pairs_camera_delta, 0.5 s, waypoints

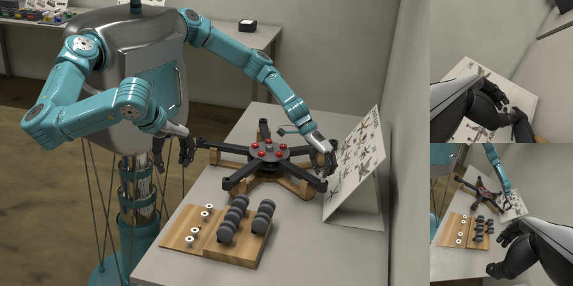R -100 50 1151, -2 89 46, 77 -27 57, 46, tips 15 16 125, 23 77 125, 6 77 126. L 355 96 1606, 12 94 32, -66 -17 73, 16, tips 16 -30 125, 24 -61 125, 6 -61 125. Base. Camera 941, 2 -89 -46

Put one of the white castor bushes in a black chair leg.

R: thumb thumb_x=+0 thumb_y=+0 thumb_z=+0 index index_x=+0 index_y=+0 index_z=+0 | L: position x=+0 y=+3 z=+3 grip=-16 thumb thumb_x=+1 thumb_y=-8 thumb_z=-2 index index_x=-1 index_y=+5 index_z=-1 middle middle_x=+0 middle_y=+3 middle_z=-1
